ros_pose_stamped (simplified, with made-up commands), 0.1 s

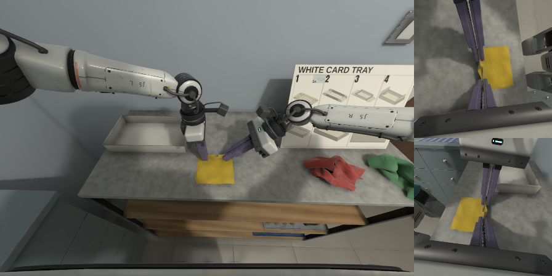R 441 -71 922, -6 70 -72, 99 -2 -10, 4. L 444 9 919, -9 -16 -98, -100 2 9, 5. Base. Head 0 49. Camera 148 0 1353, 66 0 -75, 0 -100 0
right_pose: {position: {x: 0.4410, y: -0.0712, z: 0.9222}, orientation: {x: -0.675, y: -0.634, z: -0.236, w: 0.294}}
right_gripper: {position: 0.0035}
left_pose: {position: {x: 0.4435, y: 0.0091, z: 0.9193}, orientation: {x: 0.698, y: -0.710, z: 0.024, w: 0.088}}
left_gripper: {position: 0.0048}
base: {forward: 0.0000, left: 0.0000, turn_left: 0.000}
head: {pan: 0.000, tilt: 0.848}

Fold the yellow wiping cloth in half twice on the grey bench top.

right_pose: {position: {x: 0.4488, y: -0.0722, z: 0.9265}, orientation: {x: -0.673, y: -0.637, z: -0.242, w: 0.289}}
right_gripper: {position: 0.0435}
left_pose: {position: {x: 0.4507, y: 0.0091, z: 0.9228}, orientation: {x: 0.698, y: -0.711, z: 0.030, w: 0.081}}
left_gripper: {position: 0.0437}
base: {forward: -0.0001, left: 0.0000, turn_left: 0.000}
head: {pan: 0.003, tilt: 0.847}
